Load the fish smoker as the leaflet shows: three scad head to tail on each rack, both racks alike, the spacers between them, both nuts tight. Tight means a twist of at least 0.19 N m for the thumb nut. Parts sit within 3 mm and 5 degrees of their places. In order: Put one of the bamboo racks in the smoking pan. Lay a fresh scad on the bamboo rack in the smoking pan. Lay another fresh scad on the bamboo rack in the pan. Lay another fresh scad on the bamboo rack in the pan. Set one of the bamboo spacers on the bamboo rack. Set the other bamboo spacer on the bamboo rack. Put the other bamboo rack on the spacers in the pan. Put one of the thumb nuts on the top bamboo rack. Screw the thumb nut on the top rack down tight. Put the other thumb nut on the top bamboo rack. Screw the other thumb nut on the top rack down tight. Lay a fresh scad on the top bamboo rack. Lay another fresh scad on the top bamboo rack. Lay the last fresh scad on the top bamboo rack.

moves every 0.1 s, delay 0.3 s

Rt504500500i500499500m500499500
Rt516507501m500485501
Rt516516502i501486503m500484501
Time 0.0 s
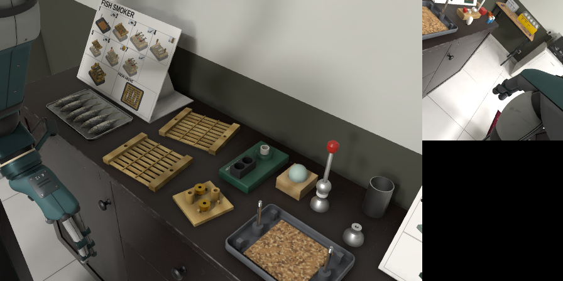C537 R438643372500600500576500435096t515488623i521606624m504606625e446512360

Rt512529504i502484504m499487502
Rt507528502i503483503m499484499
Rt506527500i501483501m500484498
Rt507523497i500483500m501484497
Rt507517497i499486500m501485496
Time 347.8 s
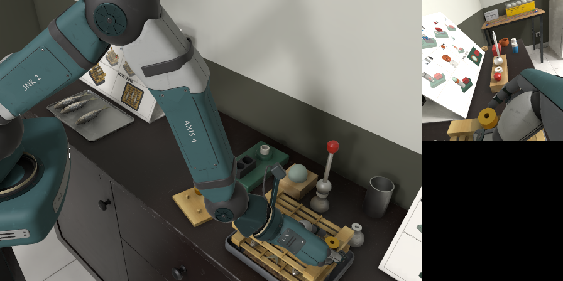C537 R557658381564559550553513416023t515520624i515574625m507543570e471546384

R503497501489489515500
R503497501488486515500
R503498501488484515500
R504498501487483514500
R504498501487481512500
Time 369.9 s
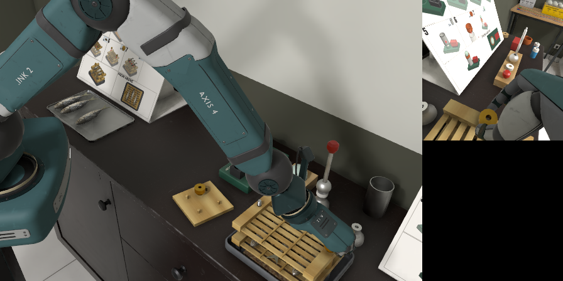C537 R558658381527586543570513430012t516528624i515566625m506545563e467541384

R496502500508509489500
R496502501508508489500
R496501501508507490500
R497502501507506490500
R497502501506505491500
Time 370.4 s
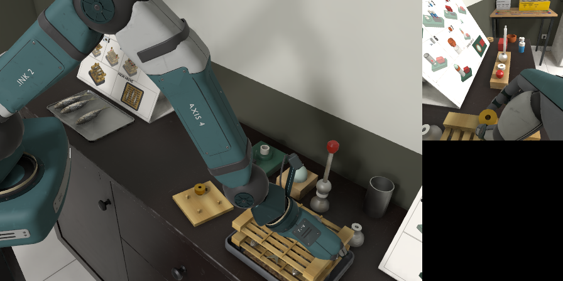C537 R558658381551572548558513420012t516528624i515565625m506545563e469543384

R497501501504503494500
hold
R498500501500500500500
hold
Rt501509498i502489497
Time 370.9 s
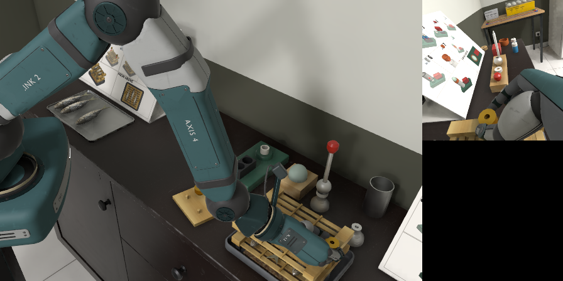C537 R558658381565558550553513416012t516528624i515565625m506545563e471546384

Rt500503499i500496499
Rt500499500i500501500
Rt500497500i500503500
Rt500495500i500504500
Rt500493500i500506500m500499505
Rm500498507
Rt499497500i500503500m500498508
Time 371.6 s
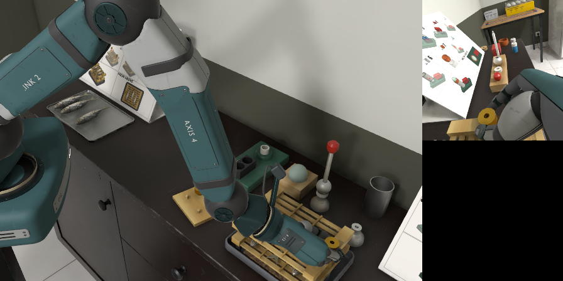C537 R557658381564558550553513416016t516526624i515570626m506545563e471546384

R501499500499499501500m500500506
R502498500496497506500i500499500m500501504
R502498500492493512500m500501503
R503497500490490515500
R503497500489489515500
